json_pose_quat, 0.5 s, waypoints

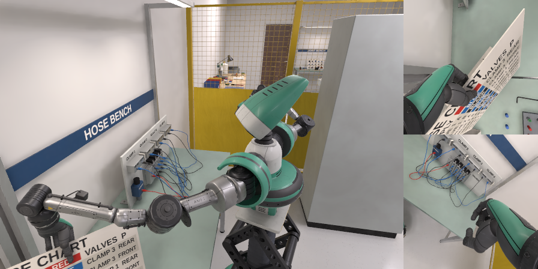R 294 -481 382, 0 0 -100, 90 43 0, 10, tips 17 29 106, 17 65 108, 7 43 74, -10 40 66, -22 39 59. L 370 666 288, -44 23 -87, -68 54 49, 0, tips 17 -41 124, 20 -55 126, 4 -49 125, -11 -43 120, -28 -49 109. Base. Camera -210 865 886, 48 -78 -40, -85 -52 -1
{"right": {"position": [0.294, -0.481, 0.382], "rotation": [0.000, -0.535, -0.845, 0.001], "gripper": 0.010, "thumb": [0.017, 0.029, 0.106], "index": [0.017, 0.065, 0.108], "middle": [0.007, 0.043, 0.074], "ring": [-0.010, 0.040, 0.066], "little": [-0.022, 0.039, 0.059]}, "left": {"position": [0.370, 0.666, 0.288], "rotation": [0.151, 0.433, -0.864, -0.209], "gripper": 0.000, "thumb": [0.017, -0.041, 0.124], "index": [0.020, -0.055, 0.126], "middle": [0.004, -0.049, 0.125], "ring": [-0.011, -0.043, 0.120], "little": [-0.028, -0.049, 0.109]}, "base": [0.000, 0.000, 0.000]}

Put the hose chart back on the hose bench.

{"right": {"position": [0.293, -0.482, 0.382], "gripper": 0.011, "middle": [0.006, 0.043, 0.075], "ring": [-0.010, 0.041, 0.065], "little": [-0.021, 0.039, 0.059]}, "left": {"position": [0.366, 0.636, 0.288], "rotation": [0.148, 0.436, -0.862, -0.211], "thumb": [0.016, -0.073, 0.106], "index": [0.019, -0.032, 0.115], "middle": [0.005, -0.041, 0.120], "ring": [-0.012, -0.043, 0.120], "little": [-0.028, -0.050, 0.110]}, "base": [0.000, 0.000, -0.001]}
